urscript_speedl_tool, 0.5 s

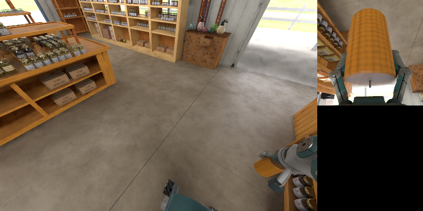R 406 430 143, 26 93 26, -70 -1 72, 51. Base. Head 30 45. Camera 1485, 0 71 71, 100 0 0

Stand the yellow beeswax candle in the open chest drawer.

speedl(in_tool([0.000, 0.001, 0.000, 0.00, 0.00, 0.00]), a=5)
rq_move(99)
set_base([0.273, 0.082, 0.008])
set_head([0.00, 0.00])
